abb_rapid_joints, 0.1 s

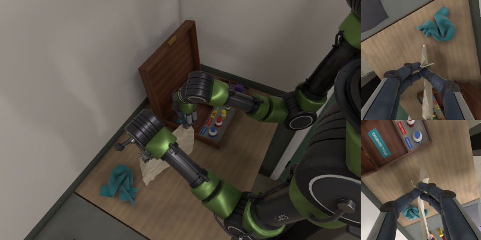R joints -32 5 113 -29 -92 -136, 471 -36 245, -4 2 -100, -94 34 4, 0, tips 0 -9 145, 12 3 147, -12 4 146. L joints -7 5 113 14 -83 160, 523 147 246, -3 2 -100, 87 -49 -4, 0, tips 0 7 146, 12 -7 148, -12 -6 147. Torso joints 791. Base. Camera 190 446 983, 33 -52 -79, -87 -50 -3
T_ROB_R: MoveAbsJ [-31.8,4.9,113.5,-28.7,-92.2,-135.9], vmax, fine, tool0;
T_ROB_R: g_MoveTo 0.0;
T_ROB_R: Set_thumb [0.0,-9.0,145.4];
T_ROB_R: Set_index [11.5,3.4,147.1];
T_ROB_R: Set_middle [-11.5,4.1,146.3];
T_ROB_L: MoveAbsJ [-6.5,4.9,113.5,13.9,-82.8,159.7], vmax, fine, tool0;
T_ROB_L: g_MoveTo 0.0;
T_ROB_L: Set_thumb [0.0,7.4,145.8];
T_ROB_L: Set_index [11.5,-7.2,147.8];
T_ROB_L: Set_middle [-11.5,-5.6,147.2];
Set_torso [791.3];
Set_base [0.0,0.0,0.0];

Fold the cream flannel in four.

T_ROB_R: MoveAbsJ [-31.8,6.4,114.6,-29.8,-95.3,-136.4], vmax, fine, tool0;
T_ROB_R: Set_thumb [0.0,-1.6,142.4];
T_ROB_R: Set_index [11.5,-3.5,144.1];
T_ROB_R: Set_middle [-11.5,-1.0,144.5];
T_ROB_L: MoveAbsJ [-6.4,7.1,113.6,14.9,-85.4,159.7], vmax, fine, tool0;
T_ROB_L: Set_thumb [0.0,-1.8,142.1];
T_ROB_L: Set_index [11.5,1.7,143.9];
T_ROB_L: Set_middle [-11.5,2.2,143.8];
Set_base [0.0,-0.1,0.0];
